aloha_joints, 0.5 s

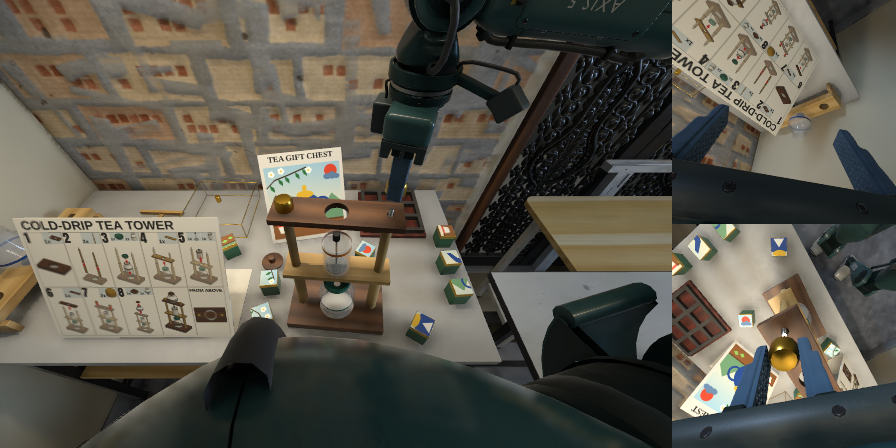R joints 117 50 -95 121 -68 94 -164, 359 -178 419, 0 0 -100, -82 58 0, 29. L joints 102 89 -81 130 79 -94 63, 385 398 415, 43 19 -88, -42 91 -1, 107. Torso joints 487. Base. Head -15 48. Camera 105 -20 653, 65 -17 -74, -26 -97 0
[1.786, 1.557, -1.412, 2.272, 1.370, -1.642, 1.108, 0.97, 2.037, 0.876, -1.664, 2.109, -1.182, 1.643, -2.861, 0.26, 0.487, 0.000, 0.000, 0.000, -0.261, 0.839]

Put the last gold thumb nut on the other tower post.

[1.786, 1.558, -1.412, 2.272, 1.370, -1.641, 1.108, 0.97, 2.002, 0.876, -1.681, 2.133, -1.224, 1.616, -2.847, 0.16, 0.487, 0.000, 0.000, 0.000, -0.264, 0.838]
